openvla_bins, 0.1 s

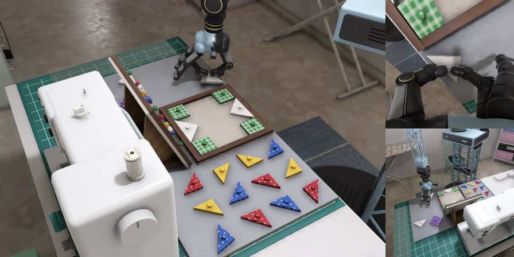R 55 -188 1375, -6 72 69, -100 -8 -1, 6, tips 0 -17 158, 30 108 169, 0 12 160, -30 109 169. Camera 863, -2 -72 -69

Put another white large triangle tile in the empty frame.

126 126 121 128 120 121 0 128 128 128 128 128 128 128 128 128 128 128 128
